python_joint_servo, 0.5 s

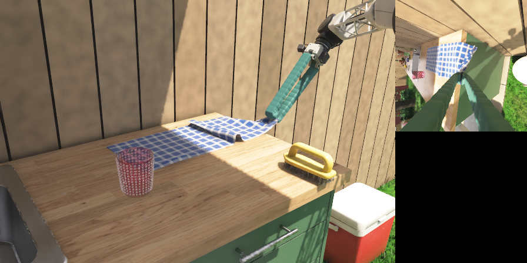R joints 31 38 67 39 99 -33, 902 -211 46, 1 71 -70, 0 -70 -71, 1. Torso joints 184. Camera 39 787 491, 74 -55 -37, -59 -80 1
arm.servo_j([0.540, 0.661, 1.178, 0.672, 1.733, -0.576])
arm.gripper.move(0.001)
torso.move(0.184)

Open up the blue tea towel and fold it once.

arm.servo_j([0.566, 0.681, 1.193, 0.651, 1.721, -0.615])
arm.gripper.move(0.000)
